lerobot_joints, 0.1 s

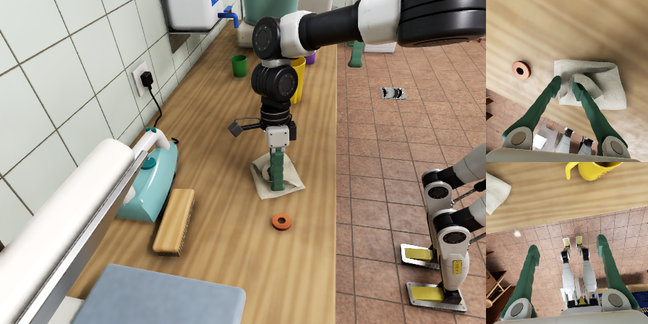R joints 153 -3 -115 94 -61 33 -172, 512 17 220, 0 0 -100, 0 -100 0, 124. L joints 123 20 -120 59 -75 12 -34, 676 340 23, -5 17 -98, 27 -95 -18, 26. Torso joints 439. Camera 600 881 567, 21 -72 -66, -97 -22 -7
{"right_j1.pos": 153.0, "right_j2.pos": -3.2, "right_j3.pos": -115.0, "right_j4.pos": 93.7, "right_j5.pos": -60.7, "right_j6.pos": 32.5, "right_j7.pos": -172.2, "right_grip.pos": 100, "left_j1.pos": 122.8, "left_j2.pos": 19.7, "left_j3.pos": -120.4, "left_j4.pos": 59.5, "left_j5.pos": -75.2, "left_j6.pos": 12.2, "left_j7.pos": -34.0, "left_grip.pos": 21, "t1.pos": 439.5}

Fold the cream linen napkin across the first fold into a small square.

{"right_j1.pos": 153.0, "right_j2.pos": -3.2, "right_j3.pos": -114.9, "right_j4.pos": 93.8, "right_j5.pos": -60.7, "right_j6.pos": 32.5, "right_j7.pos": -172.2, "right_grip.pos": 100, "left_j1.pos": 123.9, "left_j2.pos": 20.9, "left_j3.pos": -120.1, "left_j4.pos": 61.0, "left_j5.pos": -76.0, "left_j6.pos": 12.2, "left_j7.pos": -34.1, "left_grip.pos": 21, "t1.pos": 439.5}
